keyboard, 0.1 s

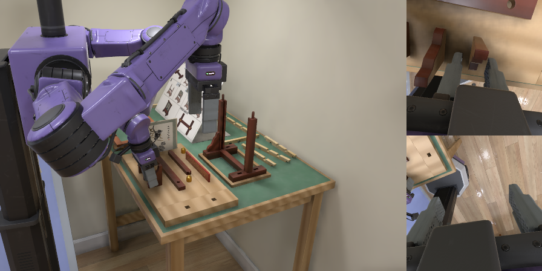R 4 291 708, 0 100 0, 29 0 -96, 94. L -152 625 988, 18 98 10, 46 0 -89, 34. Base. Camera 653, 1 43 90, 100 -3 0

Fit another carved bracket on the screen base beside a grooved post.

-
